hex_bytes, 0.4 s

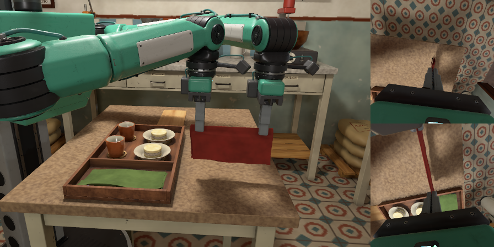R 37 233 641, 0 100 0, -11 0 -99, 2. L 184 236 627, -1 100 0, -12 0 -99, 2. Base. Camera 373, 0 34 94, 100 -1 0

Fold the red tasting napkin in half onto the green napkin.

4EB80678E7EA7FE7E3F454EA7F87997FC7F97E1F96800800800
